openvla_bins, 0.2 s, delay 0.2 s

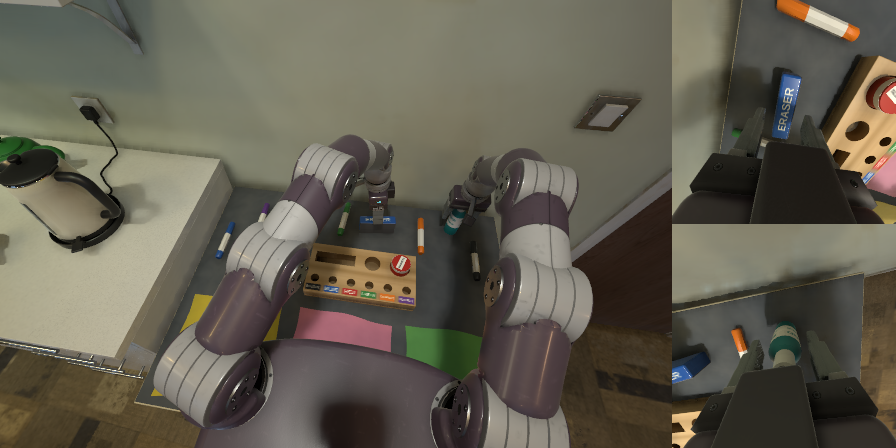R 363 -27 909, 3 42 90, 99 13 -9, 63. L 123 -35 906, 11 57 81, -1 82 -58, 52. Base. Head 10 55. Camera 1610, 0 -58 -82

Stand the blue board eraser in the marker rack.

128 128 128 128 127 127 63 129 132 134 128 128 128 150 128 128 128 128 128
